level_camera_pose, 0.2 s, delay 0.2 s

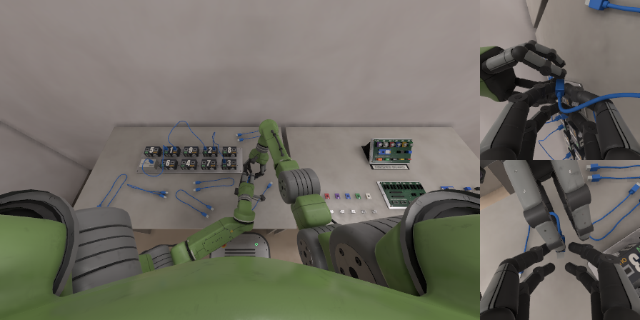R 65 758 348, -25 87 -43, -86 1 51, 25, tips 18 -20 146, 18 21 146, -18 15 146, -18 -16 146. L 34 744 326, 8 47 88, -25 86 -43, 6, tips 18 11 145, 18 -11 146, -18 -4 146, -18 5 146. Base. Head 0 60. Camera 846, 0 87 49, 100 0 0
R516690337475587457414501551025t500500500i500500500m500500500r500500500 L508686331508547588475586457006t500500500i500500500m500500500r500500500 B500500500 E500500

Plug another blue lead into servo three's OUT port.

R520683340476588459414500551027t500499500i500501500m500506500r500495500 L508686332507548587474585455000t500472483i500542470m500541467r500459467 E499500
